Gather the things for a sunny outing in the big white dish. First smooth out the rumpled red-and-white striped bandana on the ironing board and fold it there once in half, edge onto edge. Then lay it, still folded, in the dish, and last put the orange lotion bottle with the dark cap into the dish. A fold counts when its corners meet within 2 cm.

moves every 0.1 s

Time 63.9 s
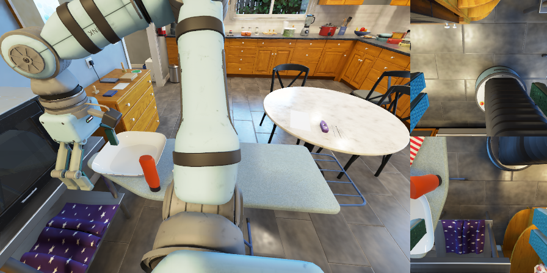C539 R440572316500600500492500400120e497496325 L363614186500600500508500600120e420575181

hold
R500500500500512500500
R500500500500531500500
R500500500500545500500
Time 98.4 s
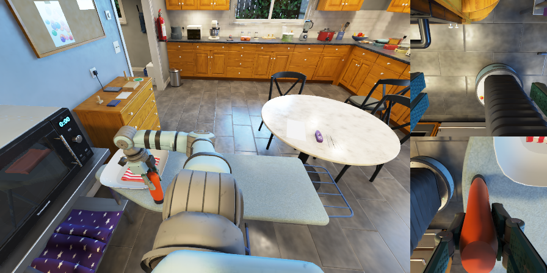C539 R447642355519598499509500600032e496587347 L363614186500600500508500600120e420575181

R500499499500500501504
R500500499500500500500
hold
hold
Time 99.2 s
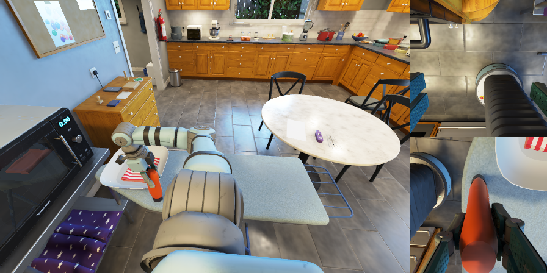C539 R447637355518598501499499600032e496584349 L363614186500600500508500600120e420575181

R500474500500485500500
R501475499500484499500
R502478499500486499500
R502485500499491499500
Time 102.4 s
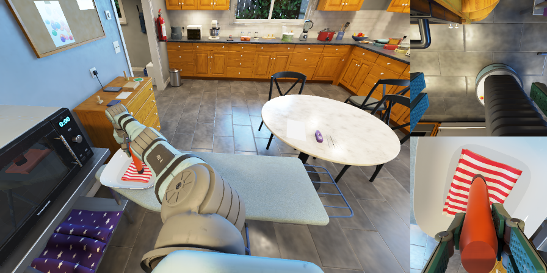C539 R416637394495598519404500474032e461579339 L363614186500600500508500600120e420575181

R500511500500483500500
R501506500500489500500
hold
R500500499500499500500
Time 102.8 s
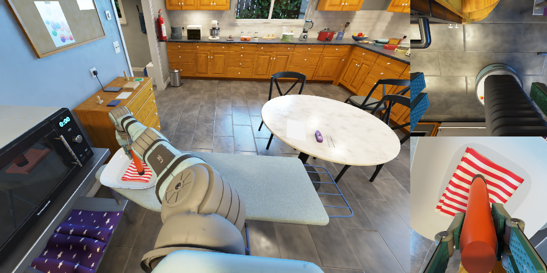C539 R416639394492598518408499461032e461580339 L363614186500600500508500600120e420575181

hold
hold
R500500500500500500540
R500500500500500500540
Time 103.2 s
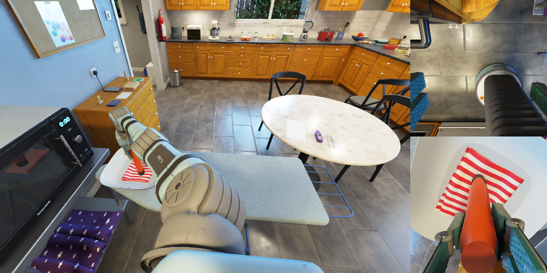C539 R416639394492598518408500461036e461580339 L363614186500600500508500600120e420575181

R500500500499500500540
R500500500500500500534
R500500499500500500500
hold
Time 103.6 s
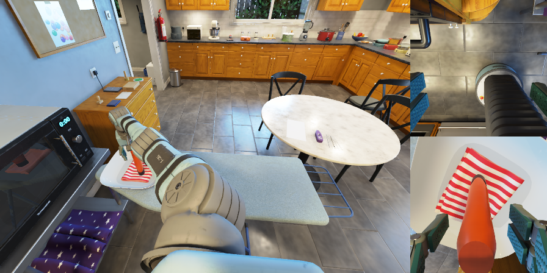C539 R416640394492598517408500461076e461580339 L363614186500600500508500600120e420575181

R500497500
R500487499499500500500
R501476498498500500504
R502471497
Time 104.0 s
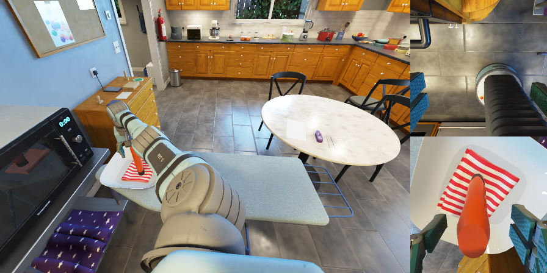C539 R416633393492598516408499461080e462579340 L363614186500600500508500600120e420575181

R503469496498500499500
R503468495
R504464496497500500500
R504460497497500501500
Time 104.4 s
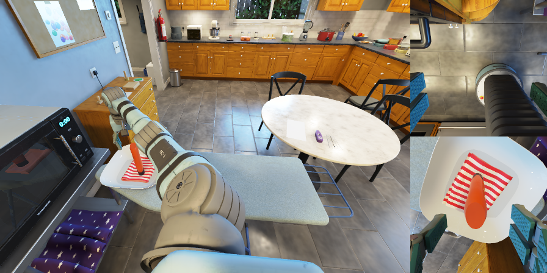C539 R417619392492599514408498460080e463576342 L363614186500600500508500600120e420575181

R504460498498499502500
R504474498
R502489499499500500500
hold
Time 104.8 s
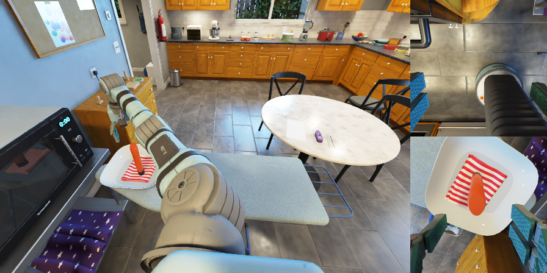C539 R418610392490599512408496460080e464572344 L363614186500600500508500600120e420575181

R500500500
hold
hold
hold
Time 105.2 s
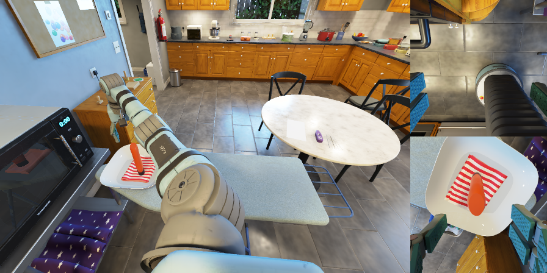C539 R418610392491599512408496460080e464572344 L363614186500600500508500600120e420575181

hold
hold
hold
hold
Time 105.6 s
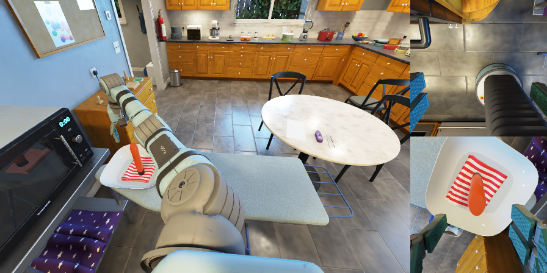C539 R418610392491599512408496460080e464572344 L363614186500600500508500600120e420575181

hold
hold
hold
hold
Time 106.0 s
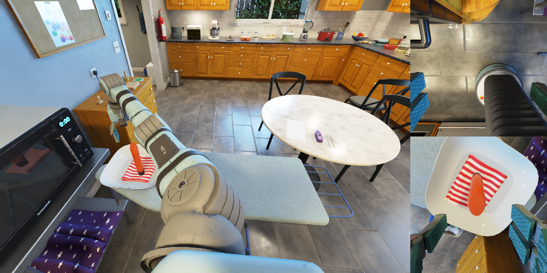C539 R418610392491599512408496460080e464572344 L363614186500600500508500600120e420575181

done
